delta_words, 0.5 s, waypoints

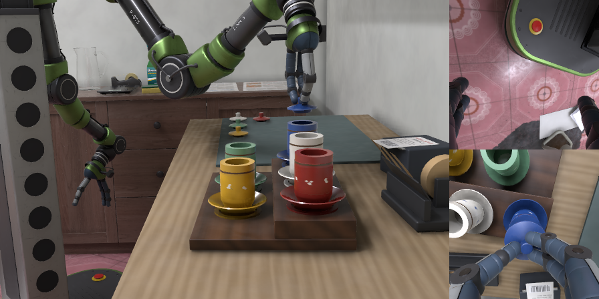R 146 144 1029, 0 100 0, -18 0 98, 5, tips 0 -12 145, 12 10 147, -12 11 147. L -509 629 1858, -15 95 -26, -55 -30 -78, 126, tips 0 75 145, 12 -74 147, -12 -74 147. Base. Camera 1114, -1 23 97, 100 3 0

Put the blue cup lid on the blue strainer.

R left 1 down 29 tipaway 0 close 5t500505498i500496498m500495498 L right 0 B500500500
